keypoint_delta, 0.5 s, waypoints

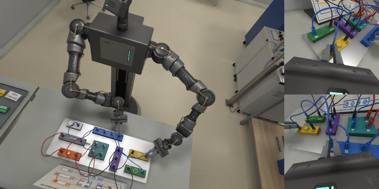R 18 1099 395, 9 50 -86, -99 0 -11, 11. L 214 1101 262, -77 51 -39, -44 1 90, 12. Base. Camera 1986, 13 83 54, 99 -16 0

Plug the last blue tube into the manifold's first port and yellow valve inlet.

R501507499487503500510503503 L500508499506502492496502512 B500500500
